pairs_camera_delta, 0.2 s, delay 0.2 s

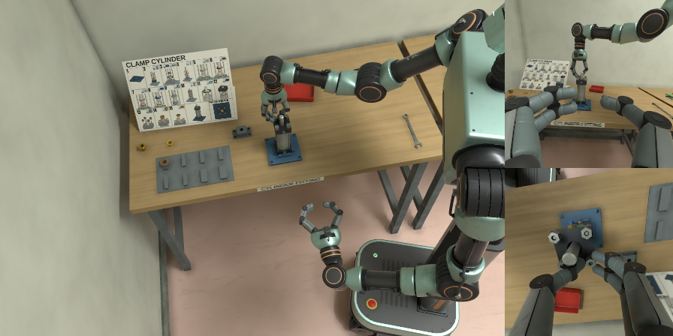R 85 -190 1640, 9 54 84, -99 11 4, 9, tips 0 -14 146, 12 12 147, -12 12 147. L 202 110 1387, -17 -87 46, 98 -19 1, 29, tips 0 24 129, 12 -23 131, -12 -23 131. Base. Camera 2317, -9 -54 -84

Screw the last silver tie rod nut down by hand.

R: position x=+0 y=-1 z=+0 rotation rx=+0.0 ry=-0.1 rz=-0.3 grip=+6 thumb thumb_x=+0 thumb_y=-2 thumb_z=+0 index index_x=+0 index_y=+3 index_z=+0 middle middle_x=+0 middle_y=+4 middle_z=+0 | L: position x=+0 y=+0 z=+0 grip=-1 thumb thumb_x=+0 thumb_y=+0 thumb_z=+0 index index_x=+0 index_y=+1 index_z=+0 middle middle_x=+0 middle_y=+0 middle_z=+0 | base forward=+0 left=+0 turn_left=+0.0
